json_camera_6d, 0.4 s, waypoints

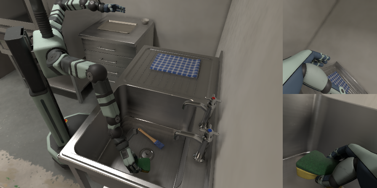R -12 352 891, 55 66 51, 8 57 -82, 35, tips 13 12 105, 18 61 106, 3 59 106, -11 55 103. L -161 -585 1258, 64 56 -54, -77 39 -51, 81, tips 13 10 103, 18 -89 104, 3 -89 105, -11 -90 102. Camera 995, 0 -75 -66
{"right": {"position": [-0.012, 0.352, 0.891], "rotation": [0.834, -0.490, -0.254, 0.083, 0.566, -0.820], "gripper": 0.035, "thumb": [0.013, 0.012, 0.105], "index": [0.018, 0.061, 0.106], "middle": [0.003, 0.059, 0.106], "ring": [-0.011, 0.055, 0.103]}, "left": {"position": [-0.161, -0.585, 1.258], "rotation": [0.078, -0.737, -0.672, -0.768, 0.385, -0.512], "gripper": 0.081, "thumb": [0.013, 0.010, 0.103], "index": [0.018, -0.089, 0.104], "middle": [0.003, -0.089, 0.105], "ring": [-0.011, -0.090, 0.102]}}

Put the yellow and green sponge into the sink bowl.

{"right": {"position": [-0.012, 0.423, 0.944], "rotation": [0.834, -0.490, -0.254, 0.082, 0.565, -0.821], "gripper": 0.020, "thumb": [0.013, 0.021, 0.104], "index": [0.018, 0.057, 0.106], "middle": [0.003, 0.056, 0.105], "ring": [-0.010, 0.053, 0.102]}, "left": {"position": [-0.161, -0.585, 1.258], "rotation": [0.076, -0.737, -0.671, -0.768, 0.386, -0.511], "gripper": 0.081, "thumb": [0.013, 0.010, 0.103], "index": [0.018, -0.089, 0.104], "middle": [0.003, -0.089, 0.105], "ring": [-0.011, -0.090, 0.102]}}
